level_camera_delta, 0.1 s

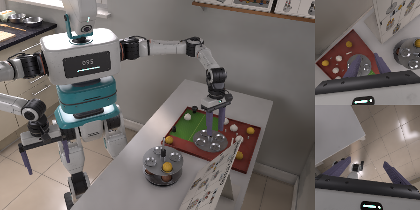R -403 819 787, 0 100 0, -89 0 -45, 128. L 270 804 992, 7 99 -13, -85 -1 -53, 54. Base. Camera 1758, 1 56 83, 100 -2 0

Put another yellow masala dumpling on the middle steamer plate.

R500500500 L549514511496491497500 B500500500
